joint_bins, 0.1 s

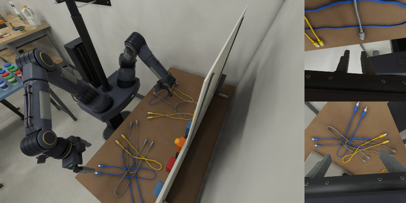R joints 13 9 -29 88 6 73 -100, 379 -459 1059, 17 24 -96, -83 56 0, 110. L joints -42 57 -49 105 5 72 153, 324 209 885, -59 28 -76, -43 -90 0, 25. Torso joints 513. Base. Camera 753 -469 1652, -39 53 -76, 85 53 -6

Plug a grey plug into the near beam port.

128 128 128 128 128 128 128 255 132 127 127 131 135 128 132 57 128 128 128 128
